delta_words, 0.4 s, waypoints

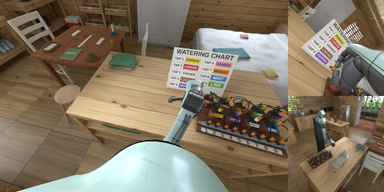R 285 548 436, 33 91 26, 27 -36 89, 0, tips 23 41 128, 25 67 130, 8 54 76, -14 51 67. Base. Camera 1522, 0 79 61, 100 0 0

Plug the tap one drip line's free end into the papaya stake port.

R right 37 up 44 near 16 ccw 15 tipright 20 close 1t501511495i502489494m500499501r500500500 B500500500
